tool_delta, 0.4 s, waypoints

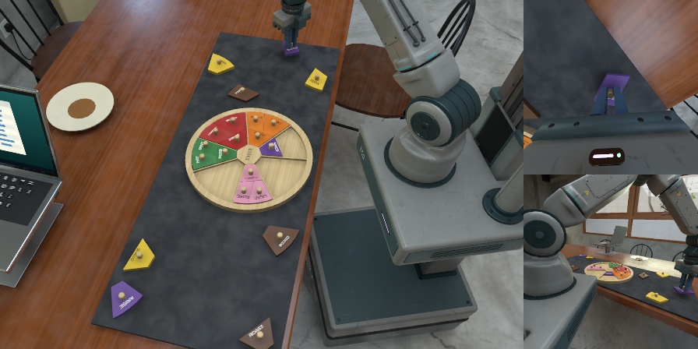R 81 875 1097, 0 100 0, 76 0 65, 12. Base. Camera 1661, -1 82 57, 100 1 0

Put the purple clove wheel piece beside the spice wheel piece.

R445450473500500471490 B500500500
